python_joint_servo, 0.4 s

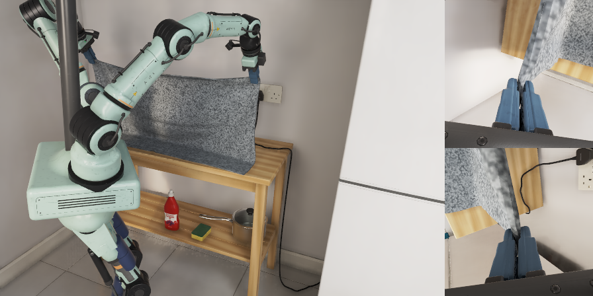R joints -29 41 -8 54 -2 61 64, 561 44 1125, 36 36 -86, 60 61 51, 8. L joints 10 -31 -58 95 -13 53 58, 13 644 1125, 36 36 -86, -61 -61 -51, 8. Torso joints 335. Camera -43 -1098 1372, 36 85 -38, 93 -38 3
right.servo_j([-0.509, 0.709, -0.135, 0.944, -0.040, 1.066, 1.123])
right.gripper.move(0.008)
left.servo_j([0.176, -0.532, -1.013, 1.666, -0.226, 0.925, 1.018])
left.gripper.move(0.008)
torso.move(0.335)

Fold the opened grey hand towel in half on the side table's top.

right.servo_j([-0.529, 0.596, -0.126, 0.877, -0.032, 1.191, 1.123])
right.gripper.move(0.005)
left.servo_j([0.294, -0.614, -0.828, 1.525, -0.230, 1.124, 1.040])
left.gripper.move(0.004)
